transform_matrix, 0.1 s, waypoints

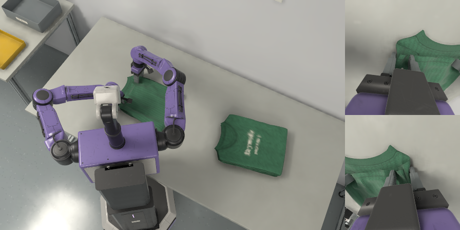R 600 -125 819, -12 10 -99, 78 -61 -16, 39. L 436 3 818, 12 -10 -99, 78 -61 16, 35. Base. Camera -557 -136 2582, 45 -8 -89, -16 -99 1
right matrix: 0.617 0.777 -0.124 0.600 0.787 -0.608 0.104 -0.125 0.005 -0.162 -0.987 0.819; gripper: 0.039
left matrix: 0.617 0.778 0.123 0.436 0.787 -0.609 -0.098 0.003 -0.002 0.157 -0.988 0.818; gripper: 0.035
base: 0.000 0.000 0.000

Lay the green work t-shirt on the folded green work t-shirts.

right matrix: 0.617 0.772 -0.151 0.596 0.787 -0.605 0.120 -0.122 0.002 -0.193 -0.981 0.817; gripper: 0.032
left matrix: 0.617 0.773 0.149 0.440 0.787 -0.606 -0.115 0.000 0.001 0.188 -0.982 0.816; gripper: 0.029
base: 0.000 0.000 0.001
